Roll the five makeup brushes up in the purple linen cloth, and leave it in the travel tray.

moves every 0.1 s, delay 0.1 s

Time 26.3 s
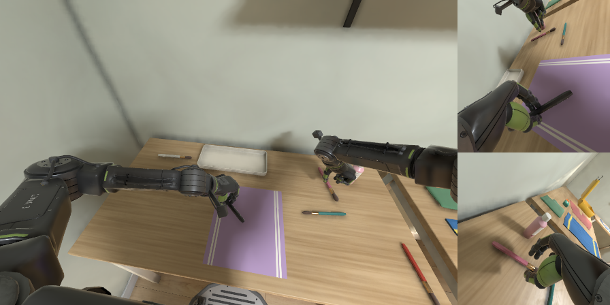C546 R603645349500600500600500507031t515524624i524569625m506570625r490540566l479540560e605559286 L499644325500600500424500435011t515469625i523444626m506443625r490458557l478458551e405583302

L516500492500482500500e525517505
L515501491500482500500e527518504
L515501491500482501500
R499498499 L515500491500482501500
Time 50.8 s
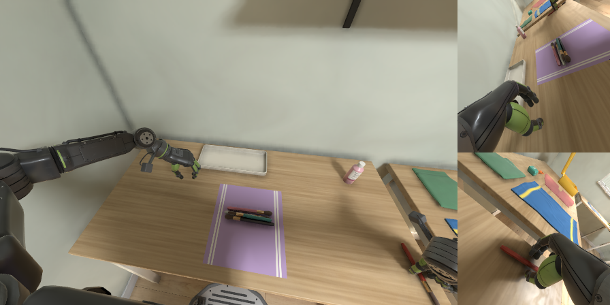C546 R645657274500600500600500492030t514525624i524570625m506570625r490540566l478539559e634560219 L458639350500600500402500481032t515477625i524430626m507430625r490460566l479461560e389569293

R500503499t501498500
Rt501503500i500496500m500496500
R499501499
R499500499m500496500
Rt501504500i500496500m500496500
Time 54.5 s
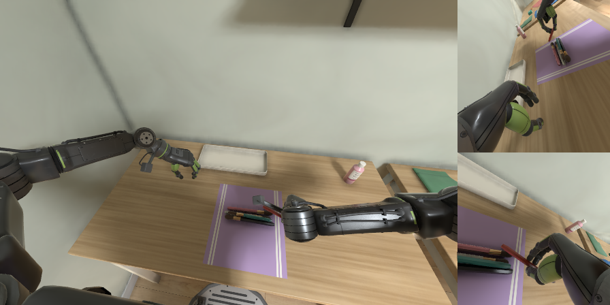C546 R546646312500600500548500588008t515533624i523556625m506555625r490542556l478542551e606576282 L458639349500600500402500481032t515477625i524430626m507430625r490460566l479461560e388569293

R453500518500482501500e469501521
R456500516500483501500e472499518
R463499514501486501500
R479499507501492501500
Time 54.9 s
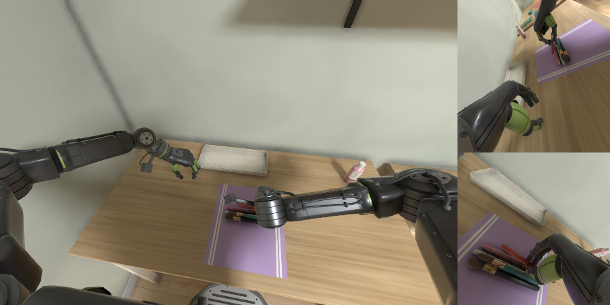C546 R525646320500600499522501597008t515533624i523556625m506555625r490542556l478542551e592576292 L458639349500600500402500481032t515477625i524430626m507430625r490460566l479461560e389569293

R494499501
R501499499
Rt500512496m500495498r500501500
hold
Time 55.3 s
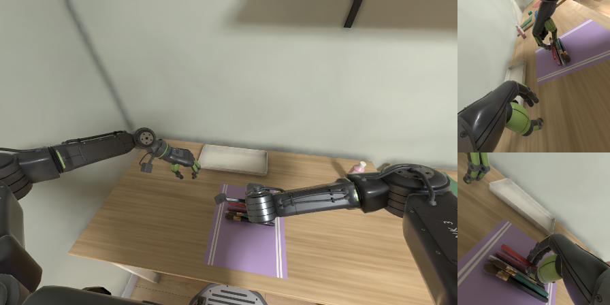C546 R519646323500600500515500599008t515533624i523556625m506555625r490542556l478542551e589576293 L458639349500600500402500481032t515477625i524430626m507430625r490460566l479461560e389569293

hold
R501503495
R501506491
R502508492500499500500
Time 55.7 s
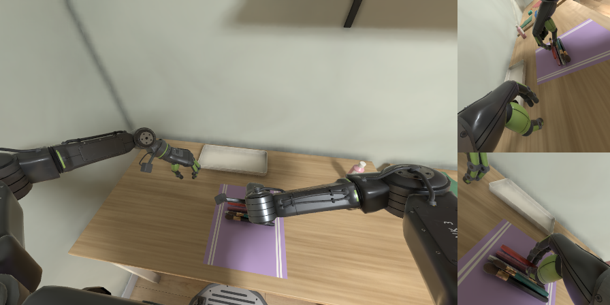C546 R519647322499600500515500599008t514533624i523555625m506555625r490543556l478542551e589577293 L458639349500600500402500481032t515477625i524430626m507430625r490460566l479461560e389569293

R502508495
hold
hold
R500499499
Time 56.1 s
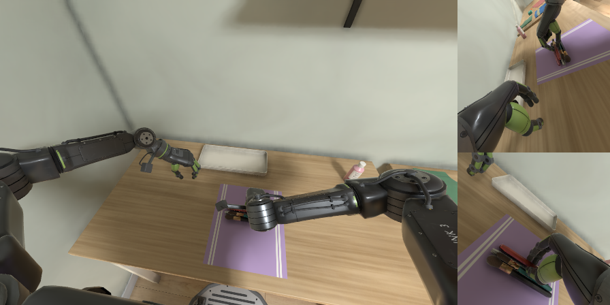C546 R519650320499600500514500599008t514533624i523555625m506555625r490543556l478542551e589579292 L458639349500600500402500481032t515477625i524430626m507430625r490460566l479461560e389569293

hold
hold
R501498499t500509497i500496499m500495498 L504499499
Rt500503499i500499499m500498499 L507499498
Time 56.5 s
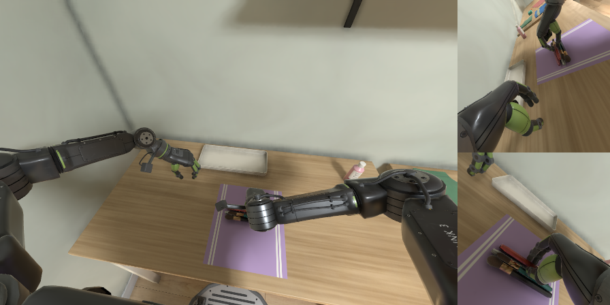C546 R519650320499600500514500599008t514533624i523555625m506555625r490543556l478542551e589579293 L458639349500600500402500481032t515477625i524430626m507430625r490460566l479461560e389569293

R501497499t500499500i500501500m500501500 L509499498
R502496499t500497500i500503500m500503500 L510498498
R505490502500498500500t500495500i500505500m500505500 L511499498500501500500
R509484505500494500500t500490500i500513500m500514500r500498503l500499501e512482499 L512499498501502500500
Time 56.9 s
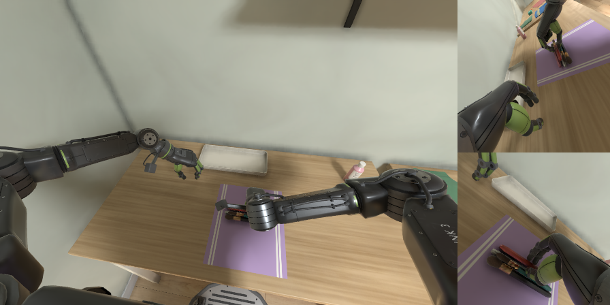C546 R520649320499600500514500599013t514530624i524558625m506558625r490543556l478542551e591577292 L462639349500600500402500481032t515477625i524430626m507430625r490460566l479461560e390569294

R510485505500488500500t501494500m500512500r500499503l501498505 L512499498501503500500
R511490505500484500500r500498506l500499504 L513499498500503500500
R512493505500483500500t501501500m500502500r500499504l500499502 L514499498500503500500
R512494506501482500500l500500502 L515499498500503500500
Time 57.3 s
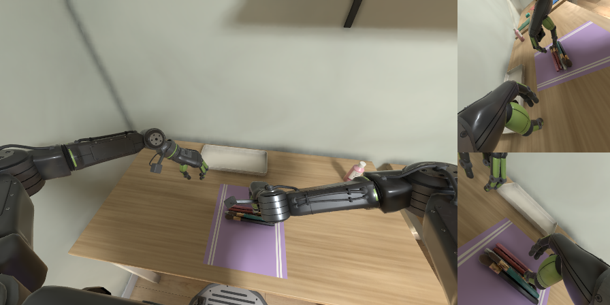C546 R523644322500600500498500600032t515523624i524569625m506570625r490541560l478540555e597571291 L466640349500600500401500485032t515477625i524430626m507430625r490460566l479461560e393570296

R512495506500482500500r500500502 L516499498500504500500
R512496507500482500500r500500502e517483490 L515499498500504500500
R512497507500482500500r500500502l500500502e514483491 L516499497500504500500
R512498506500483500500r500500502e512483492 L516499497500503500500
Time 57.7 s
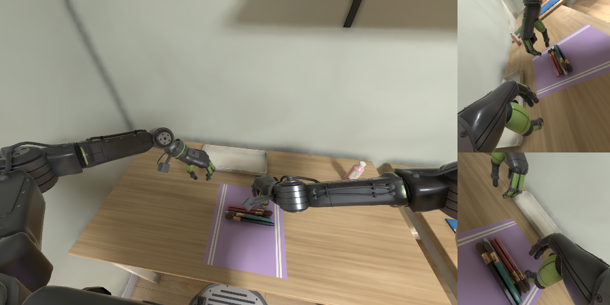C546 R528642326500600500471500596031t515524624i524570625m506570625r490541564l478540557e605564286 L473640348500600500400500491032t515477625i524430626m507430625r490460566l479461560e396571300

R512499506500483500500 L516499498500503500500
R512500506500482500500l501500501 L515500498501504500500
R513499506500482500500 L515500498501504500500
R513499506500482500500e501480499 L515500498500504500500
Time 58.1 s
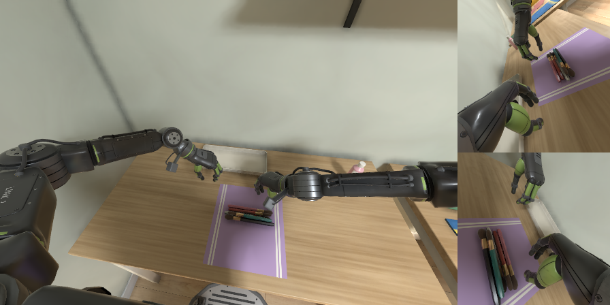C546 R533642329500600500446501584031t515524624i524570625m506570625r490541565l478540559e609557283 L479640348500600500400500496032t515477625i524430626m507430625r490460566l479461560e401572303

R512500506499482500500e496479503 L516500498500504500500
R510501505499482501500e487474509 L515500497500504500500
R507501502499485501500e480471513 L511501498
R506499504501490500500e482478511 L509501498500502500500
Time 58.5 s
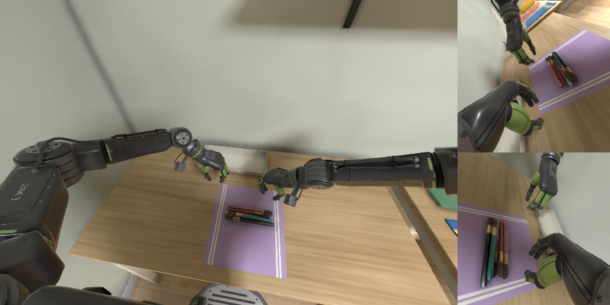C546 R538643332500600499425501567031t515524624i524570625m506570625r490541566l479540559e607548284 L486641347500600500400500502032t515477625i524430626m507430625r490460566l479461560e405573306

R506499506502492499500 L508500498
R506501504500490499500 L509502498500502500500
R509502503499486500500 L511503498500503500500
R512503504500483501500 L513504498500503500500
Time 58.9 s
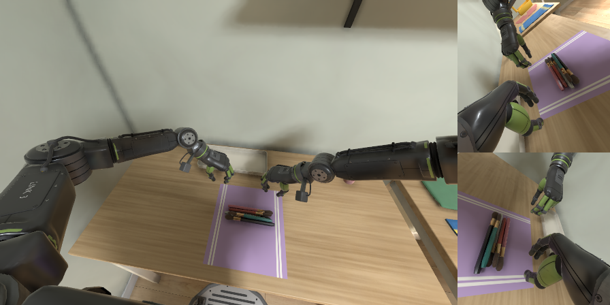C546 R542643335501600500416501555031t515524624i524570625m506570625r490541566l479540559e607547284 L490642347500600500400500505032t515477625i524430626m507430625r490460566l479461560e409574308

R512505505500482501500 L511505498501503500500
R510506505500481500500 L509506498501503500500
R507508504501481500500 L506507498500503500500
R505508503501484500500 L504507498
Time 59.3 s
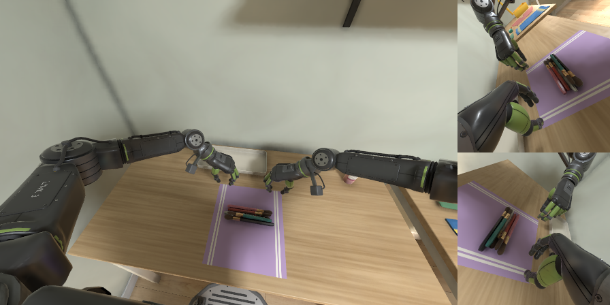C546 R546645337500600499405501531031t515524624i524570625m506570625r490541566l479540559e610563280 L495644347500600500400500510032t515477625i524430626m507430625r490460566l479461560e413576309

R502504501500491500500 L502503499500501499500
hold
R500499499
hold
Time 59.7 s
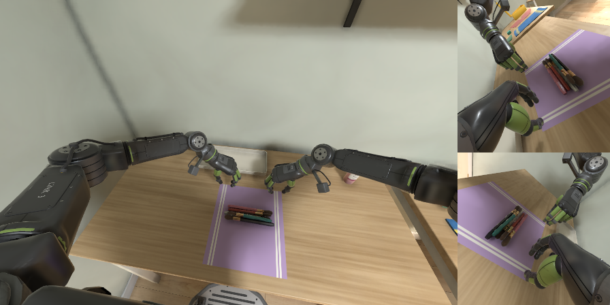C546 R548648338500600499401500516031t515524624i524570625m506570625r490541566l479540559e609568281 L496646347500600500401500512032t515477625i524430626m507430625r490460566l479461560e415578309

R499502499 L500502499
R497510497 L501511499
R496516496 L502518499e508507501
R497517497 L502518499
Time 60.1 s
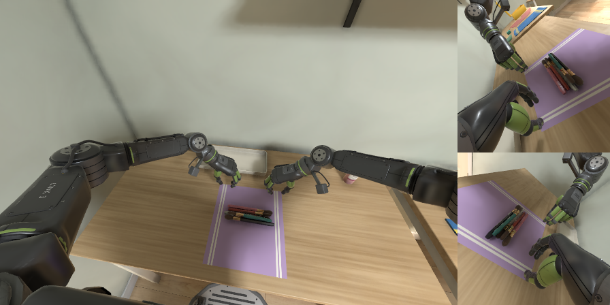C546 R547650338500600499401500516031t515524624i524570625m506570625r490541566l479540559e609569281 L496649347500600500401500512032t515477625i524430626m507430625r490460566l479461560e416579309

R498514498 L501514499
R499510498 L500511498
R499507498 L499507499
L500503499
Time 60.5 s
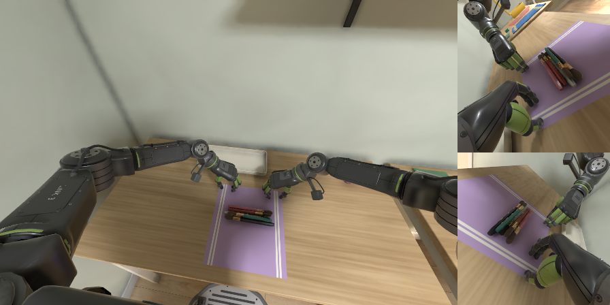C546 R546656337500600499401500516031t515524624i524570625m506570625r490541566l479540559e607573282 L497656347500600500401500512032t515477625i524430626m507430625r490460566l479461560e418582309

hold
R500504499m501500500 Lt500499500
hold
Rt500505500i500496500m500496500 Lt500494500i500506500m500504501
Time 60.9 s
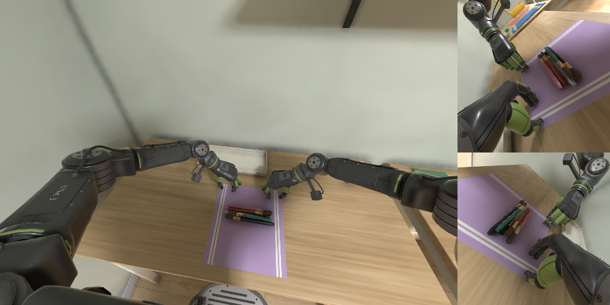C546 R546656338501600500401501516032t516523624i524570625m506569625r490541566l479540559e607573283 L497656347500600500401500512032t515477625i524430626m507430625r490460566l479461560e419583310

R499502498e499499501 L501502499
R497501499m500496500e498499502 L502501498i500507500m500505500
R496501499500500501500t500506500i500496500m500495500e497501503 L502501498t500494499i500507499m500506499
R497501499e498502501 L502501498500500500500t500494500i500507500m500506500
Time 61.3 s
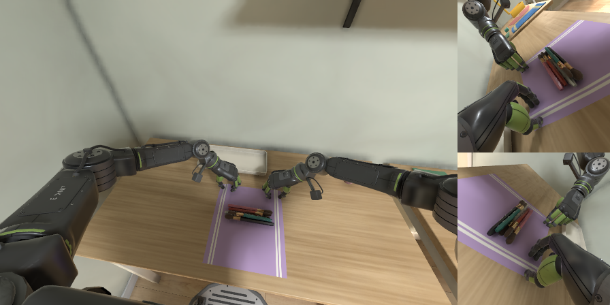C546 R546656338501600500401501516026t515525625i524566625m506566625r490541566l479540559e606572283 L498656347500600500401500512024t515474625i524436626m507434626r490460566l479461560e419583310

R496501498t500506499i500496500m500495500 L503501498i500506500m500505500
R496501498t500506499i500496500m500495500 L503501498t500495500i500506500m500505500
R496501499t500506499i500496500m500495500 L503501498t500494500i500507500m500506500
R496501499t500504500i500496500m500495500 L503501498t500493500i500506500m500505500
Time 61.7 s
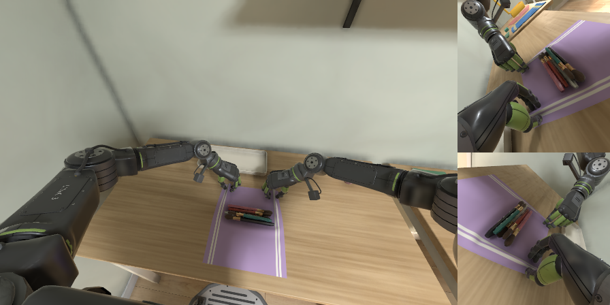C546 R544657338500600500401500516015t515530624i524562625m506560625r490541566l479540559e606572283 L499656347500600500401500512012t515469625i524444626m507441625r490460566l479461560e420583310

R497501499t500503500i500496500m500495500 L503501498t500493500i499507499m500506500
R497501499t500504500i500496500m500495500 L503502498t500492499i499506498m500506499
R497501499t500505500i500496500m500495500 L503502498t500492499m500506500
R497501499t500505500i500496500m500495500 L502502498t500491499m500505500
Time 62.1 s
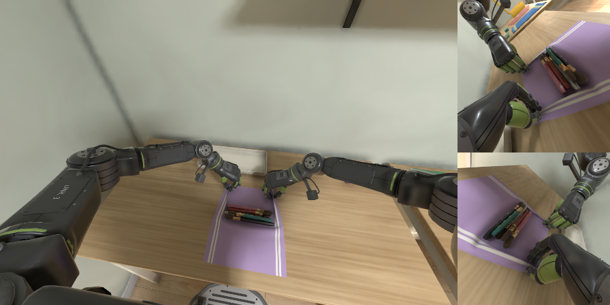C546 R543657338500600500401500516005t515534624i524556625m506552625r490541566l479540559e605573284 L500656347500600500401500512000t515463625i524452625m507449625r490460566l479461560e421583311

Rt500505500i500496500m500495500 Lt501493498i499501500m499502499
R499500499t500506500i500495500 L500500498t501484494i498505498m499506496r500500498l500499498
R498495498t500507500i500495500 L501496497t502476491i497510496m498510494r500500497l501500497
R497489496t500508499i500495499 L501489495t503473489i496511495m499512493r500500497l501499497
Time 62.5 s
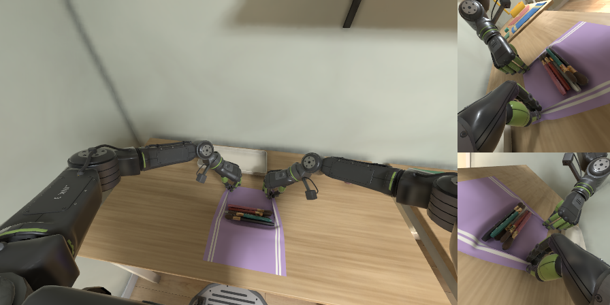C546 R542656338500600500401500516000t515537625i524551626m507549626r490541566l479540559e605572284 L501656346500600500401500512000t514462625i524452625m506450626r490460565l478461559e421583311

R496482491t500509499 L501481491r500500497l501499497
R496481488t501511497i498496499m499494497 L501480488m502511494r500500497
R497487492t502519493i497492497m498490495r500500498l500500498 L500488491t505476490r500500497l500500498
Rt503529489i495488495m498486492r500500497 Li499512495r500500497l500500498
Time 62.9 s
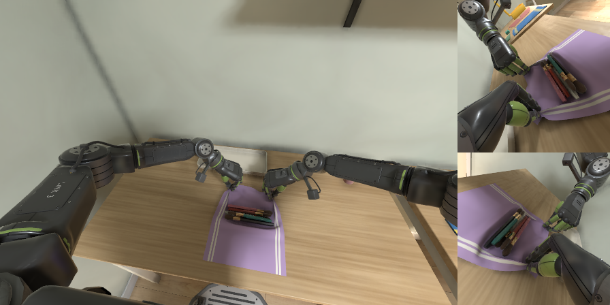C546 R541650335500600500401500516000t515539626i525549625m507550627r490541566l479540559e608568282 L501650343500600500401500512000t513460625i521451625m503451625r490460561l479460555e418579310

Rr500500497l501500497 Ll500500498
Rt503528489i496488495r500500497 Li497512495r500499498l500499498
Rr500500497l501501498 Lt502474489r500499498l500499498
Rr500500497l500500498
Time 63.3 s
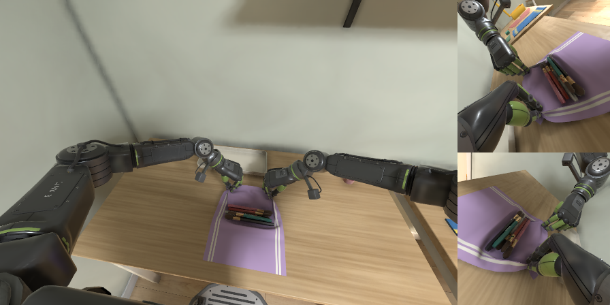C546 R541649335500600500401500516000t514541626i523549625m505550627r490541562l479540556e608568282 L501649342500600500401500512000t515461625i526453625m508450626r490460558l479460553e417579310

R499499498r500500497l500500498 L500498498r499499499l500499499
Rl500500498 Ll500499499
Rr500501497l500501498 Lr500499499
Rl500501498 Lr500498499
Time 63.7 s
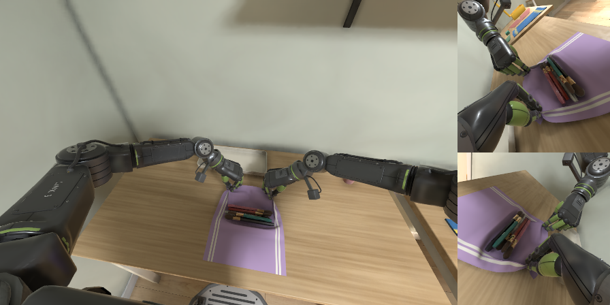C546 R540649334500600500401500516000t515541626i525547625m506550627r490540559l479540553e608568282 L502649342500600500401500512000t515460625i524453625m508450626r490458556l478458551e417579310

hold
Rr499501499l500501499
hold
Rr499502499
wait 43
R498491489506500498500e507486496 L498491488506500499500
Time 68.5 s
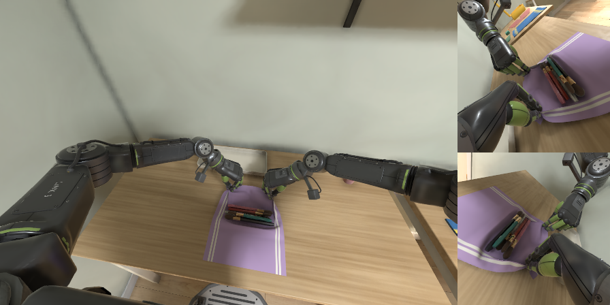C546 R540650334500600500401500516000t515541626i525547625m506550627r489543556l478542551e608568282 L502649342500600500401500512000t515460625i524453625m508450626r490457556l478458551e417579310

R497484479512500497500e514472491 L496485478512500499500
R496483476513500498500 L495484475513500498500e479482495
R496488477511500499500 L496488476511500498500
R497490480510500499500e506479494 L496490479510500499500
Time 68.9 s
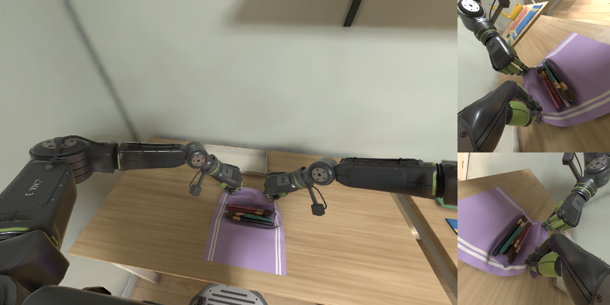C546 R539644327503599516401500516000t515541626i525547625m506550627r489543556l478542551e612558280 L500643335502599516401500512000t515460625i524452625m508450626r490457556l478458551e410574309

R497494479509500499500e508491491 L496494479509500499500
R496495478509500499500e513509485 L497495479509500498500
R496497477509500499500 L497497477509500498500
R496496479510500499500 L497495478510500498500e486517485
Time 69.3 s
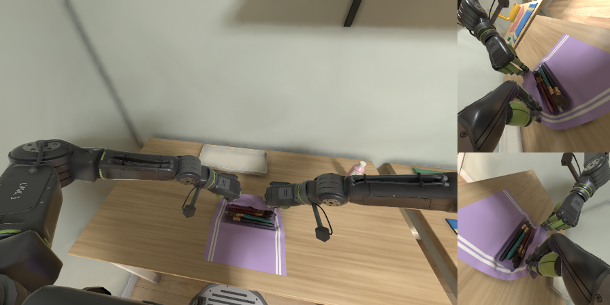C546 R538641317504595531401499516000t515541626i525547625m506550627r489543556l478542551e619557272 L499640325505595531401501512000t515460625i524452625m508450626r490457556l478458551e402573304

R496501477511500498500e514536474 L496501475511500499500e487524482
R496508473514500497500e512543469 L494508471514500499500e488531477
R496514473516500498500e508544468 L494514470516500498500e489534473
R496519478516500498500e502540472 L496520476516500497500e492534473
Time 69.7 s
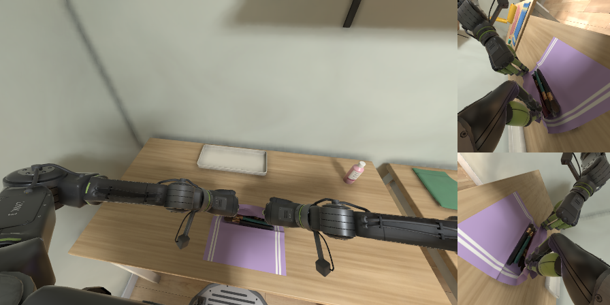C546 R536645307507587548401499516000t515541626i525547625m506550627r489543556l478542551e624575259 L497644313507587549401501513000t515460625i524452625m508450626r490457556l478458551e396587294

R497522484515501498500e498535477 L497523484514500498500
R498520491512500499500e497528481 L498521490511500499500
R499514495508500499500e497519486 L499515495508500499500
R500507497504500499500 L500507498
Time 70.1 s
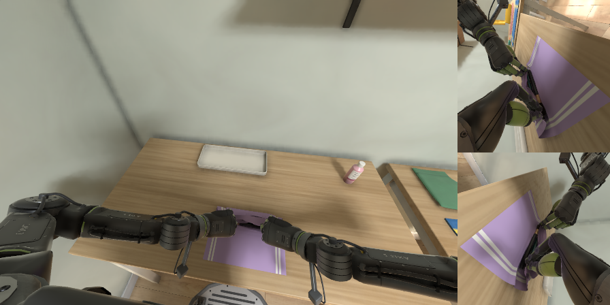C546 R536652303509578562401499516000t515541626i525547625m506550627r489543556l478542551e623585253 L497652310509578562401501513000t515460625i524452625m508450626r490457556l478458551e395595287

hold
L499502500500500500500
hold
hold
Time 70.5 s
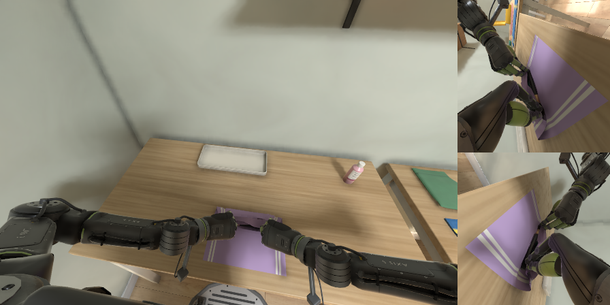C546 R536653303509577563401499516000t515541626i525547625m506550627r489543556l478542551e623588251 L497652309510576564401502513000t515460625i524452625m508450626r490457556l478458551e395598285

hold
hold
Rt502523491i496491496m499488493
Rt503525490i495490496m499487493
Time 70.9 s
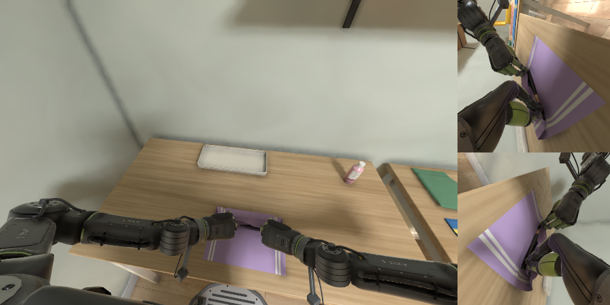C546 R536653303509577563401499516000t515541626i525547625m507550627r489543556l478542551e623588251 L497652309510576564401502513000t515460625i524452625m508450626r490457556l478458551e395598285

Rt502527489m498486492
hold
Ri496489495
Rt502521492i498491496m499488494
